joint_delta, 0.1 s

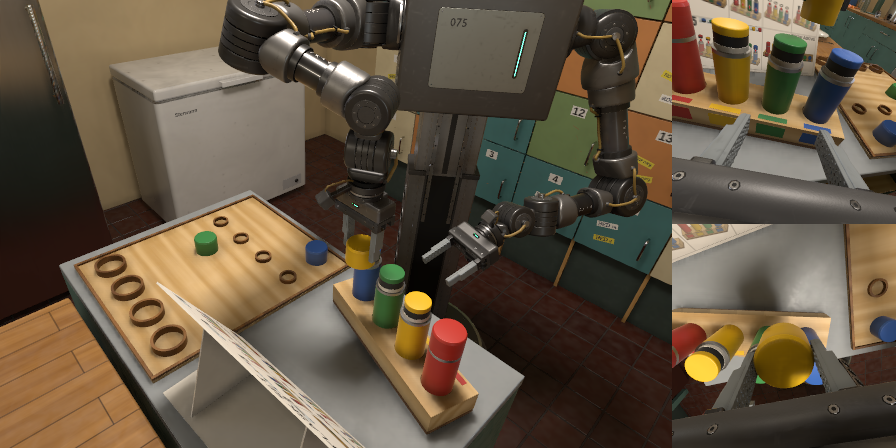R joints 97 31 -112 111 -71 -1 30, 478 -223 1008, 0 0 -100, -66 -75 0, 59. L joints 10 24 -63 111 0 -27 21, 390 -48 901, 52 -77 -37, -83 -56 0, 75. Torso joints 855. Base. Camera 1185 -211 1550, -82 -7 -57, -11 99 3

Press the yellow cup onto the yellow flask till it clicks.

R491416516404496527495490 L500500500500500500501500 B500500500
